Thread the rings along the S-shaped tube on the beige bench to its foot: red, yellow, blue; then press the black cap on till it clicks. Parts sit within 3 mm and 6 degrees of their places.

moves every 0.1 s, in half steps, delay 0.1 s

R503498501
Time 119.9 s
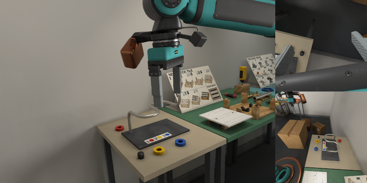C515 R517545370500600500447500415110

R503498501 E508510
E527534
E553568
E576598
E590617
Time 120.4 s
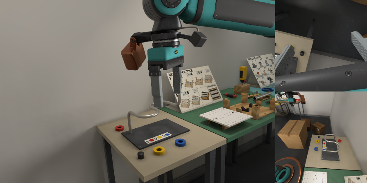C515 R517545370500600500447500415110

E591618
E578600
E553568
hold
hold
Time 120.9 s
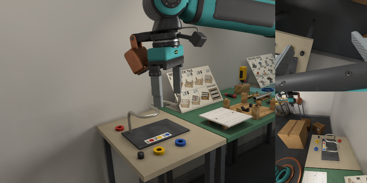C515 R517545370500600500447500415110

hold
hold
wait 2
R499498510500500500460
R494502525500500500460
R486506546500500500466
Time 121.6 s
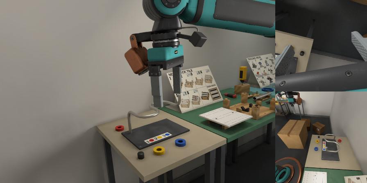C515 R516545372500600500447500415080

R478512568500502500500
R467516598500504500500
R457522624501506502500
R453524642501510502500
R450526647501512502500
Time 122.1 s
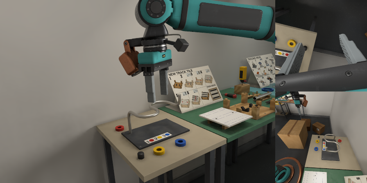C515 R508549394500600499444500417068

R449524650500516500500
R448524652502518499500
R447524651503520500500
R448526650503520500500
R447526649501520502500
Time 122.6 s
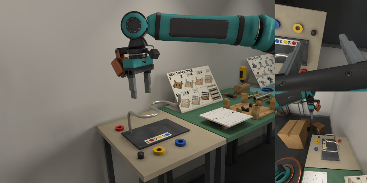C515 R497555424501600499435500424068

R446526650501520501500
R447530650501520501500
R448536649503520500500
R452548646503520500500
R453558642503520500500
